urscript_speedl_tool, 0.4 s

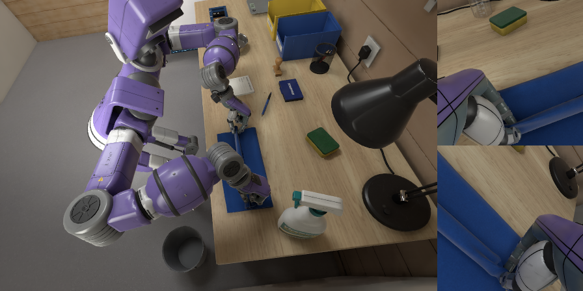R 29 642 194, -20 94 -27, 97 24 11, 0, tips 16 39 123, 16 55 124, 7 45 63, -10 43 56. L 3 641 451, -19 91 -36, -97 -24 -10, 0, tips 15 -38 123, 16 -55 124, 6 -45 63, -10 -43 56. Camera 672, -8 85 52, 100 10 0

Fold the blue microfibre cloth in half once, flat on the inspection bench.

speedl(in_tool([-0.002, -0.008, -0.025, 0.18, 0.00, -0.05]), a=5) # right
rq_move(233) # right
set_thumb([-0.005, -0.050, 0.013]) # right
set_index([-0.007, 0.053, 0.016]) # right
set_middle([0.000, -0.003, 0.023]) # right
set_ring([0.000, 0.001, 0.019]) # right
speedl(in_tool([0.012, 0.009, -0.020, -0.17, 0.00, -0.06]), a=5) # left
rq_move(235) # left
set_thumb([-0.003, 0.055, 0.016]) # left
set_index([-0.008, -0.052, 0.015]) # left
set_middle([0.000, 0.006, 0.024]) # left
set_ring([0.000, 0.003, 0.021]) # left
